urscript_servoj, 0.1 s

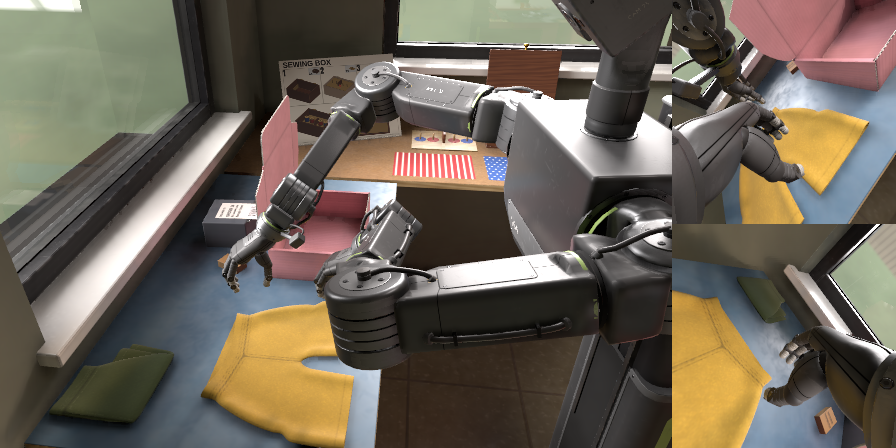R joints 94 45 -119 100 -130 42 -112, 577 -187 109, 0 0 -100, 98 18 0, 46, tips 13 10 104, 18 69 105, 3 69 106, -10 69 102, -23 71 92. L joints 81 3 -104 109 39 -76 88, 395 -138 123, 0 1 -100, -88 47 1, 46, tips 13 -10 104, 18 -68 105, 3 -69 106, -10 -69 102, -23 -71 92. Torso joints 726. Base. Camera 422 642 753, -1 -85 -52, -100 2 -1
servoj([1.6392, 0.7866, -2.0800, 1.7376, -2.2724, 0.7313, -1.9576]) # right
rq_move(111) # right
set_thumb([0.013, 0.010, 0.104]) # right
set_index([0.018, 0.069, 0.105]) # right
set_middle([0.003, 0.069, 0.106]) # right
set_ring([-0.010, 0.069, 0.102]) # right
set_little([-0.023, 0.071, 0.092]) # right
servoj([1.4162, 0.0516, -1.8168, 1.8952, 0.6843, -1.3223, 1.5441]) # left
rq_move(109) # left
set_thumb([0.013, -0.010, 0.104]) # left
set_index([0.018, -0.068, 0.105]) # left
set_middle([0.003, -0.069, 0.106]) # left
set_ring([-0.010, -0.069, 0.102]) # left
set_little([-0.023, -0.071, 0.092]) # left
set_torso([0.726])
set_base([0.000, 0.000, 0.0000])

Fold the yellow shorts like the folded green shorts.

servoj([1.5624, 0.7698, -2.0845, 1.6670, -2.3352, 0.6700, -1.9399]) # right
rq_move(112) # right
set_middle([0.003, 0.068, 0.105]) # right
set_little([-0.023, 0.072, 0.092]) # right
servoj([1.3030, -0.0854, -1.8213, 1.7183, 0.6059, -1.3021, 1.5087]) # left
set_thumb([0.012, -0.010, 0.104]) # left
set_middle([0.003, -0.068, 0.105]) # left
set_ring([-0.010, -0.070, 0.102]) # left
set_little([-0.023, -0.072, 0.092]) # left
set_torso([0.724])
set_base([0.000, 0.000, -0.0001])
